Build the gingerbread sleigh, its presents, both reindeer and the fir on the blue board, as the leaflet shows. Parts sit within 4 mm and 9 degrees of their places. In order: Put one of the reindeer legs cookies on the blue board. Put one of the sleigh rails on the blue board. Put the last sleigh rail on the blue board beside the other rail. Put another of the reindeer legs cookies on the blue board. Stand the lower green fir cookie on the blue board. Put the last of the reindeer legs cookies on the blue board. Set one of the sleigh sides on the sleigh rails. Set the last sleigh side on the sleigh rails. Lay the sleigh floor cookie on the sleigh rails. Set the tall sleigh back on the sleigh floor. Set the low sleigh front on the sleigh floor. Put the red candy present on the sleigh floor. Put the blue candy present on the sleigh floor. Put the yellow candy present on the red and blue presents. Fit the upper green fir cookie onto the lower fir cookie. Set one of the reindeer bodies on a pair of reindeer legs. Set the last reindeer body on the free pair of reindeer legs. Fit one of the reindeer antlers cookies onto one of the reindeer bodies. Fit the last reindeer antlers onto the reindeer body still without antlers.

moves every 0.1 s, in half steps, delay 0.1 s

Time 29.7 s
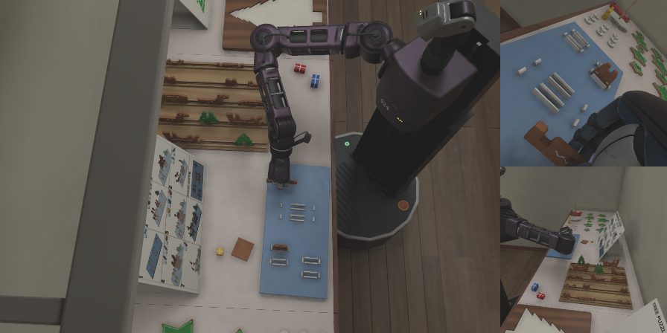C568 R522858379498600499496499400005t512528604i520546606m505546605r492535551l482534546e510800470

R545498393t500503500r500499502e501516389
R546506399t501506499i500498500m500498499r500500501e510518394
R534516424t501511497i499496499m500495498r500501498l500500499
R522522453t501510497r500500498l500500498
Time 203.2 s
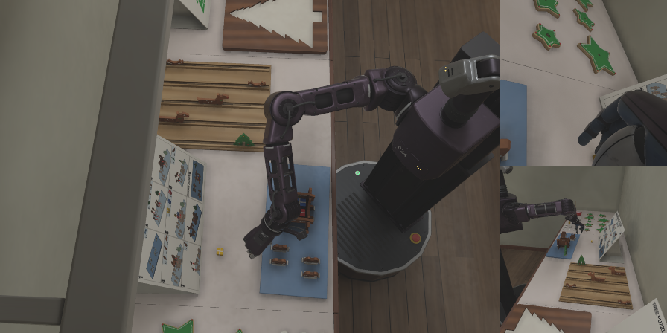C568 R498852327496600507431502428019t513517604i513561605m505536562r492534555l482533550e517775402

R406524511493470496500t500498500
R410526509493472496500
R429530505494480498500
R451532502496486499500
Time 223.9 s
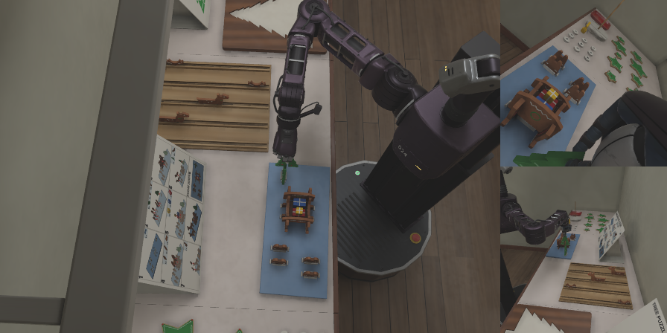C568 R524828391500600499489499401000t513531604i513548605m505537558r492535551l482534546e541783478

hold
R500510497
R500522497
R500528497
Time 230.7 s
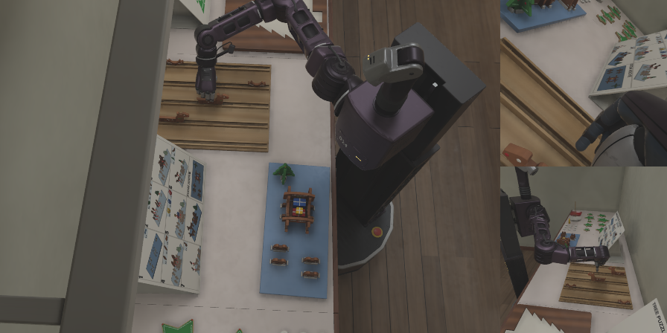C568 R465851456500600499497499400009t512524604i513555605m506536562r492533556l482533550e525793498

R495538512
hold
R501500498
hold
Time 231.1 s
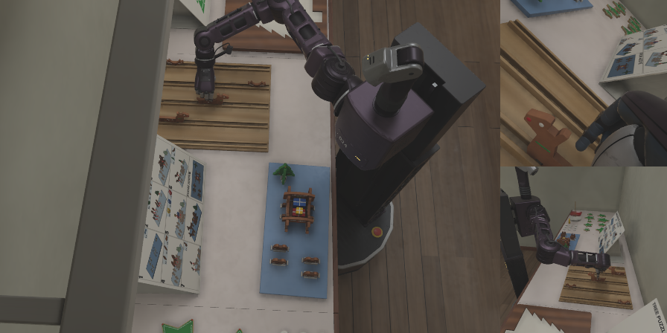C568 R464857459500600499497499400009t512524604i513555605m506536562r492533556l482533550e523793497

Ri500501500
Rt500496501i500505502m499500504
Rt500486502i500516502m499503517
Rt500474501i502525501m498520536
Rt500470498i505527498m499546538
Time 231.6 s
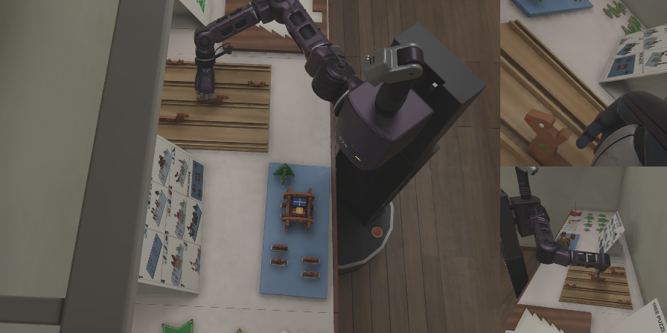C568 R464857459500600499497499400016t512520605i513561607m505536567r492533556l482533550e523793498

Ri505520497m500546526
Rt500488497i505510497m502536508
Ri503504499m502517500
hold
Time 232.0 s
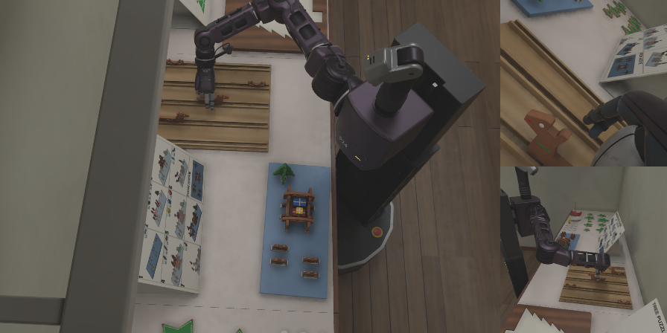C568 R464857459500600499497499400080t512491604i518588605m504582606r492533556l482533550e523793498

hold
hold
Rt500511501i500493501m500492500
Rt500517501i500488501m500488500
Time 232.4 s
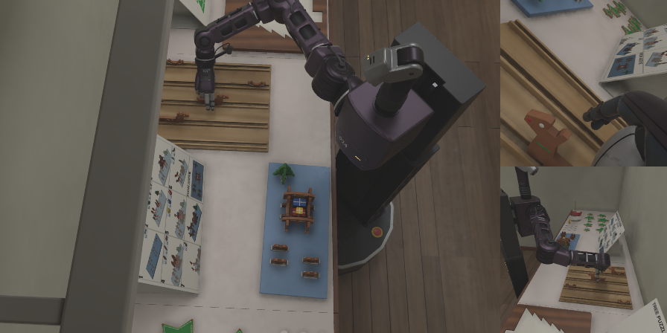C568 R464857459500600499497499400080t512490603i520589604m505590605r492533556l482533550e523793498

Ri500487501m500488500
Rt500512500i500488500m500488500
Rt500514500i500488500m500488500
Rt500516500i500489500m500488500
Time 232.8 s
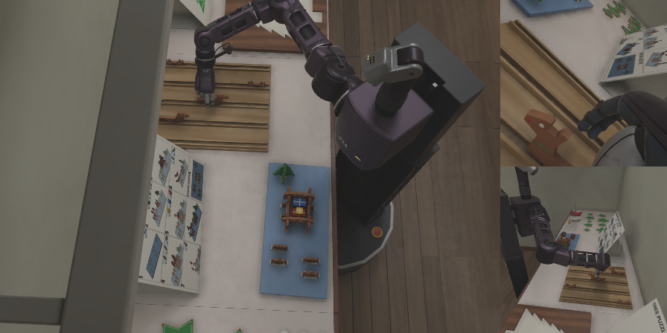C568 R464857459500600499497499400053t512508604i520573606m505574605r492533556l482533550e523793498

Rt500514500i500489500m500488500
Rt500505500i500488500m500488500
Rt500502500i500495500m500490500
Rt500502500i500494500m500495500
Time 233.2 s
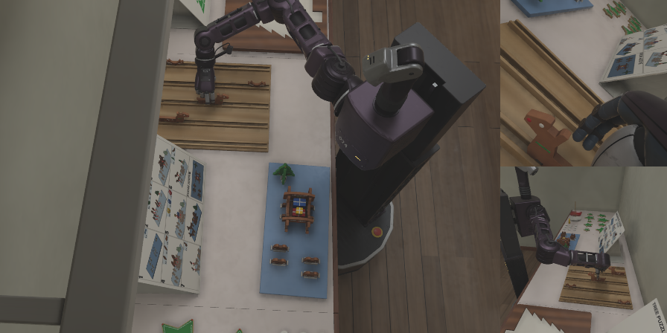C568 R464857459500600499497499400025t512522604i520559606m505560605r492533556l482533550e523793498

Rt500502500i500498500m500500499
Rt501508498i500494499m500498499r500500499l500500499
R500504497t501503499i500498499l499500500
R498518496t501508498i500495499m500494499r500501498l500500499
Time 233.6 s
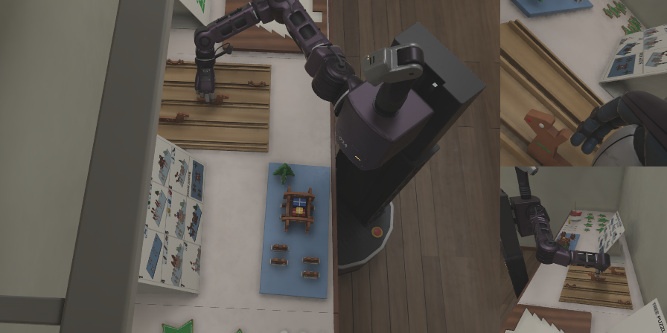C568 R464857459500600499497499400017t513526604i520555605m505556604r492533555l482533549e523793498

R497532495t500499500i500499500m500501500r500500501l500500501
R497536495t500505499i500497500m500499500r500500499l501500499
R497530497t499494502i500503501m500502502r500500501l500500501
Rm500501501
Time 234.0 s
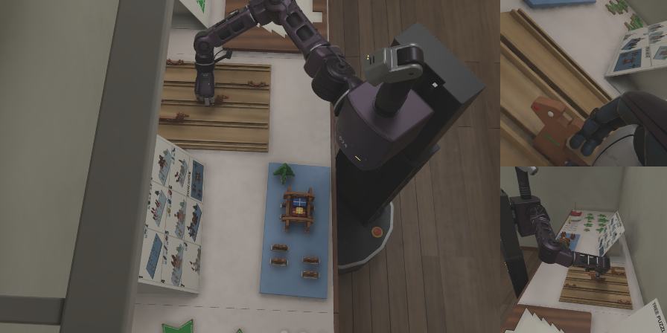C568 R464863458500600499497499400011t513529603i520552605m505554604r492534555l482533549e520793496

R501504498
Rt500498500
hold
hold
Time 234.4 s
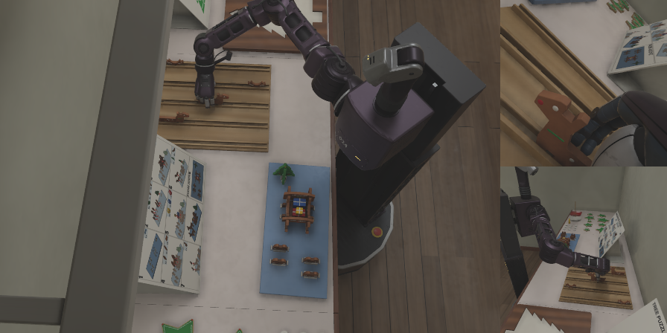C568 R464865458500600499497499400019t512524605i520555606m505555605r492534555l482533550e519793496

hold
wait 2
Rt500504500i500494500m500495500
hold
Rt500504500i500494500m500495500
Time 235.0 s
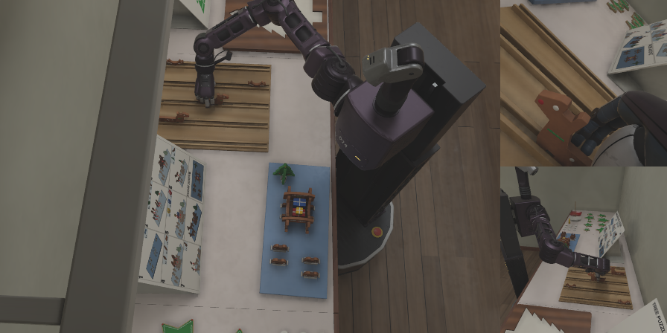C568 R464865458500600499497499400015t512525604i520553606m505553605r492534555l482533550e519793496

Rt500504500i500496499m500496500
Rt500501500i500498500m500499500
Rt501505499i500496499m500497499l500500499
Rt501512496i499493498m499495497r500500498l501500498
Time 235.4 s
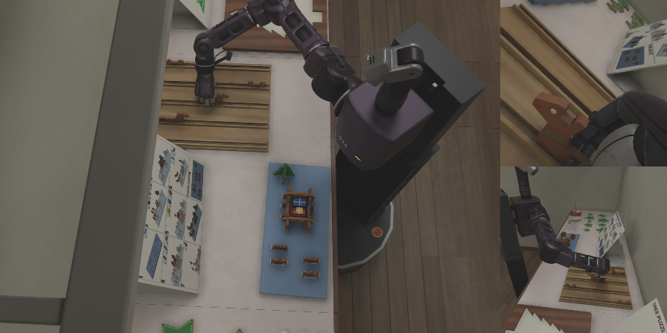C568 R464865458500600499497499400007t513529604i520548606m505549605r492534555l482533550e519793496

Rt502517493i498490496m499492496
R501494498r500500497l501501498
R501480498t501515494i498490496m500493497l501500498
R503464497r500500498
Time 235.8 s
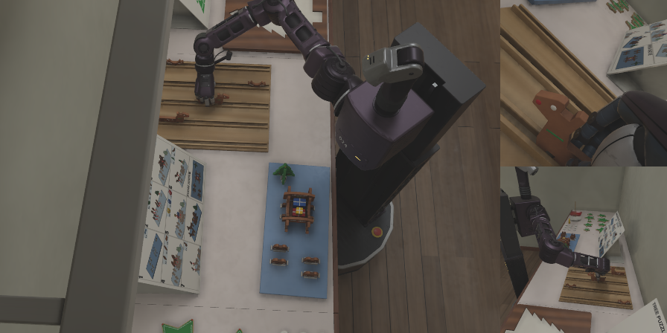C568 R464864458500600499497499400003t513531603i520547605m505547604r492534553l483533548e520793496

R503452497r500500498l500500498
R503452497t502514495i498491497r500500498l500500498
R501470498t502513495i498492497m499494497r500500498
Rt502512496m499494498r500500498l500500498
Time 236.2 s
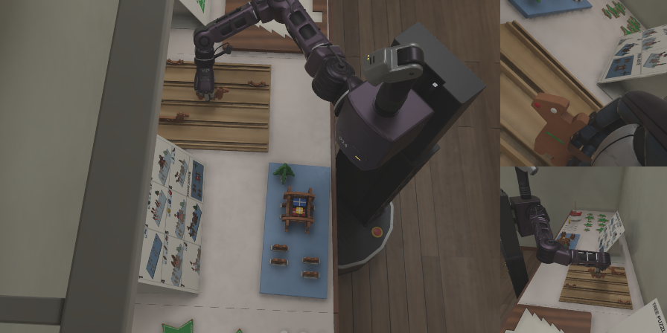C568 R464855458499600499497499400003t512531604i520546605m505547604r492534551l482533545e522792497

Rt502511496i498493497m500495498r500500498
Rt502510497l500501499
Ri499494498m500496498r500501499l500501499
Rt501509497
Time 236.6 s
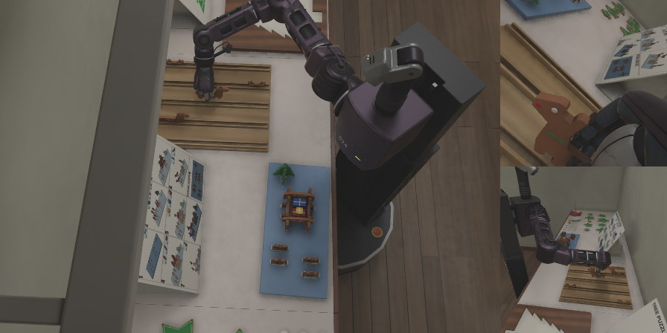C568 R464855458500600499497499400003t512530604i519546605m506547605r492534549l482534544e523792498

R500498494i499495498l500501499
Rt501508498r499501499
Rm500497499
hold
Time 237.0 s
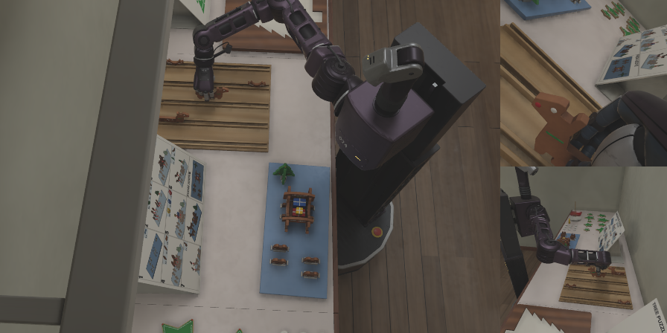C568 R464855458500600499497499400004t512530604i520546605m505547605r492535548l482535543e522792497

Rr500501499
R501500496t501507498i499496499
R507498474500508500500t501506498
R515498447500518500500t501505498m500498499
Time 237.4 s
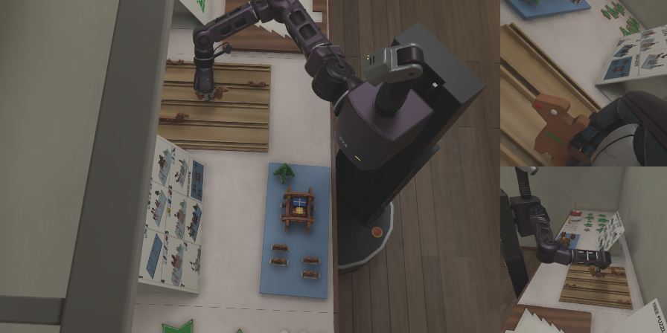C568 R464855458500600499497499400004t512530604i520547605m505548605r492536547l482535543e522792497

R521496418503530500500t501504499i500496499r500500501l500500501
R527494399503536500500i500497499
R530492386500538500500r500500502e493488499
R533492383497538500500l501500501e477492490
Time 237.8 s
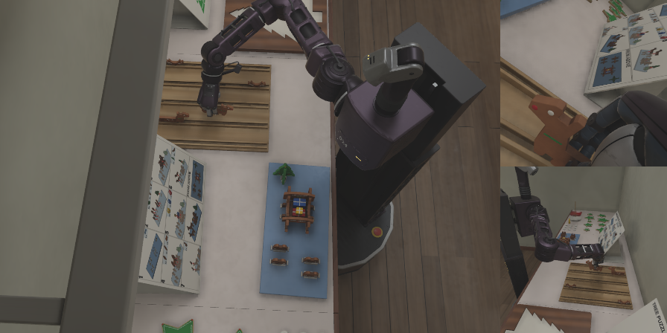C568 R468854440500600501476501403005t512529604i520546606m506547605r492536548l482535543e523790498

R535492384497538500500t500504499
R538492387500538500500m500499500r500499501l500499501
R536494386500540500500t500503499i500498499r500499501l500499501
R531494389500540500500r500499501
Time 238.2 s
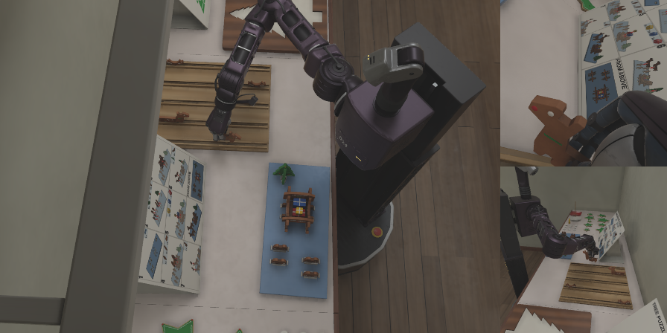C568 R476853417500600502451501413005t512529604i520546606m506548605r492535549l482534544e516788495

R531494389497540500500t501502499r500500501l500500501
R534492391497540500500t501503499r500500501l500500501
R541492389497542500500t501505498i499498499m499498498
R542492391499542502500t501508498i499497499m499497498e400506349
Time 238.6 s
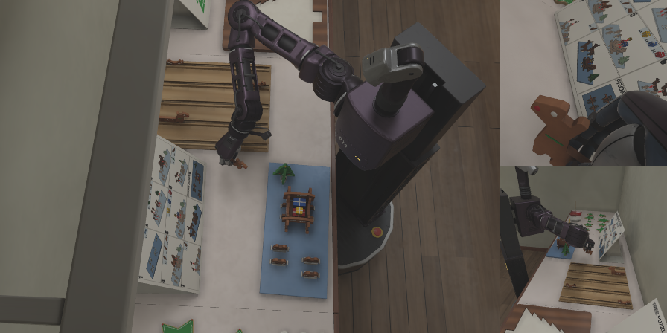C568 R482851395501600501429501429005t512529604i520546605m506548605r492535550l482534546e494784478

R544490395498540499500t501510497i499496498m499496498r500501498l500501499e419510334
R547490398498536499500t502513496i498493498m500495498l501501498
R547488398500536500500t502515495i498492497m500493497e463400269
R547488398502538501500t502514495r500500498l500500498e502372255
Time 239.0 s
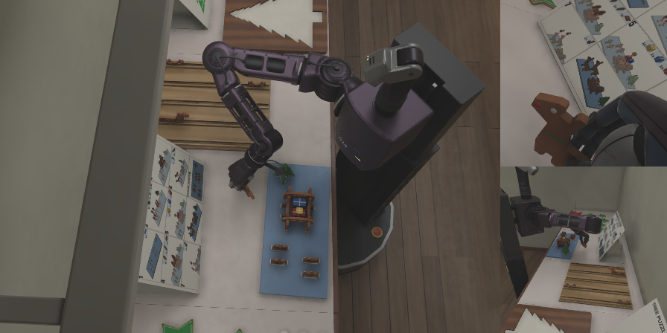C568 R491850373501600500413501451003t513531604i520547605m505547605r492536549l482535544e476784444

R544486398503540503500t501513495e543392277
R551490396500540500500t501511497i499493498m500495498e563440316
R553492397500540500500t501509497i499494498r500501499e576458343
R557494398500538500500t501508497m500496498l500501500e588466362
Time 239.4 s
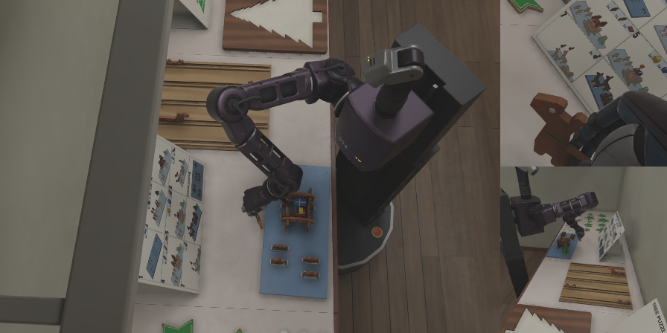C568 R500848352501600500403501477003t512531604i520546606m506547605r492536547l482535543e482764399

R558496400500538500500t501507498i499496498m499497499e584490385
R560496401500538500500t501505499i499497499m499498499r500500501l501500501e578508404
R554506414498532499500t501504499r500499502e571518421
R542514436498524499500l501499502e564518439
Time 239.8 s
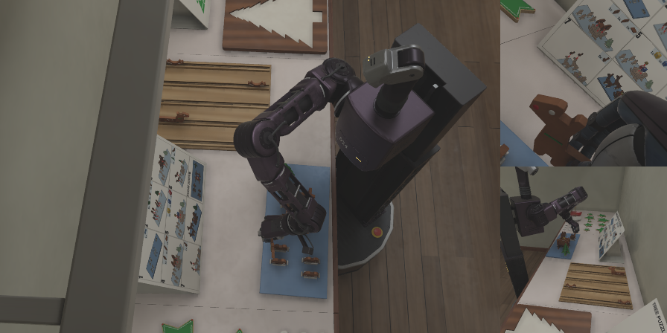C568 R512847332501600500400501505004t512530604i520547605m505547605r492536547l482535543e499761374

R529514461500514500500i500497499e540516463
R513506485500506500500t500504499m500499500r500499501e520506483
Rt500503499i500498499r500499502l500499501e503502497
hold
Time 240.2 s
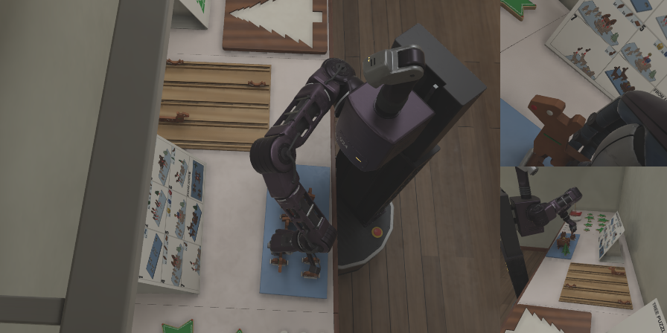C568 R516850325501600500401501514005t512529604i520546606m505547605r492535549l482534545e508764365

Rl500500501
Rt501504499l500500501
Rt501506498i499497499
Rt501507498m500497498r500500499l500500499
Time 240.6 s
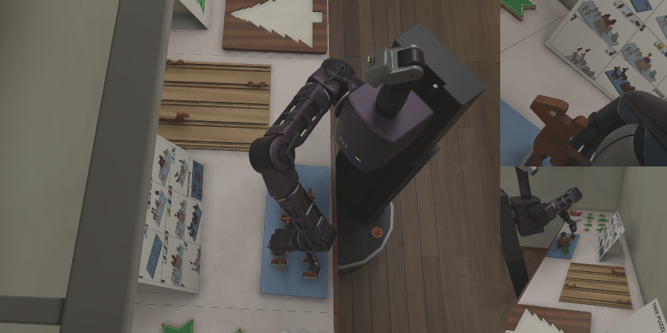C568 R516850325501600500401501514005t512529604i520546605m505548605r492534551l482534546e508764365

R503500503i499496499
Rt501507498m500496498r500501498
Rt501508498i499495499l500501499
R502498501t501509497i499495498r499501498l500501498
